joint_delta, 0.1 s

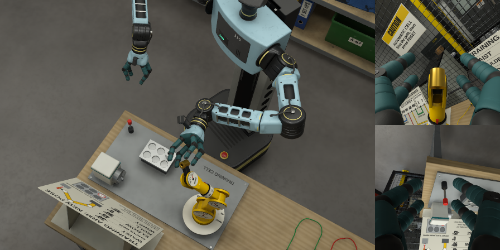R joints 71 63 -72 122 -106 73 114, 478 -172 1031, 34 24 -91, -58 82 0, 42, tips 19 -29 131, 19 29 131, -19 29 131, -19 -29 131. L joints 120 55 -120 116 5 -88 146, 616 325 1296, 85 50 13, 43 -56 -71, 60, tips 19 38 131, 19 -38 131, -19 -37 131, -19 37 131. Torso joints 757. Camera 1012 800 2837, -29 -33 -90, -80 60 3

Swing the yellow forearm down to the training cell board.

R500500500500500500500501t500500500i500500499m500500499r500500499 L498506497500495504502498t500499500i500501500m500500500r500500500
